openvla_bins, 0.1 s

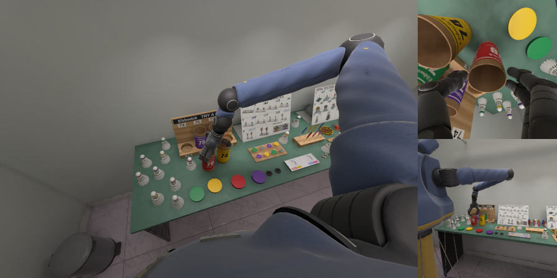R -2 72 796, -23 56 80, -44 67 -60, 81, tips 0 -52 176, 15 51 178, -15 51 178. Base. Camera 815, 0 -66 -75

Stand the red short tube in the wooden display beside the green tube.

128 128 128 128 128 128 118 128 130 128 128 126 128 128 126 128 128 128 128
